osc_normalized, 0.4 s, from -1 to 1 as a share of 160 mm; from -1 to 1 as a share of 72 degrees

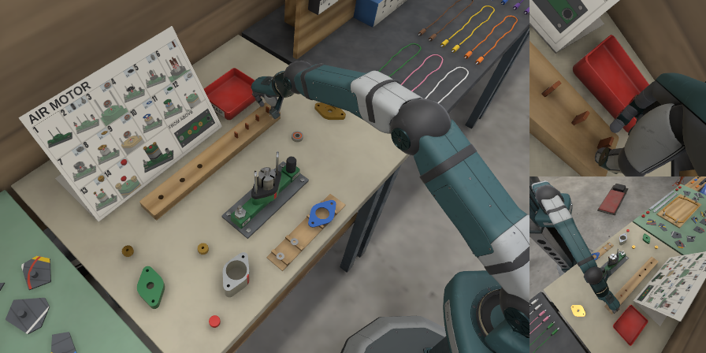R 478 -649 46, -9 -16 -98, 70 -71 5, 12, tips 15 28 124, 16 67 125, 6 43 74. Base. Camera 514 238 964, -2 -58 -82, -100 3 0

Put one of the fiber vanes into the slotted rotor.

[0.000, 0.000, 0.000, 0.000, 0.000, 0.000, 0.86, -0.001, 0.027, 0.000, 0.000, -0.020, 0.000, 0.000, 0.000, 0.000, 0.000, 0.000, 0.000]
